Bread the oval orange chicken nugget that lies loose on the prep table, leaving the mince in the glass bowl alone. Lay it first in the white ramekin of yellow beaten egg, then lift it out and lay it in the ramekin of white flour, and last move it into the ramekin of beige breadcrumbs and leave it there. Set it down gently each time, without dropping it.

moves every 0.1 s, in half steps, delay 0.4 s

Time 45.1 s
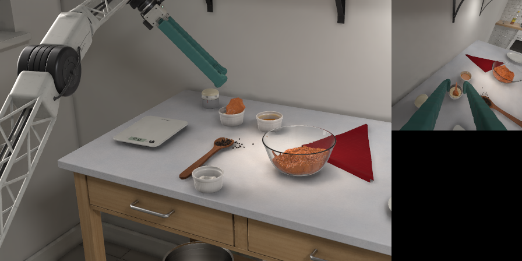C522 R510666764567574498496500400055e399618649

done
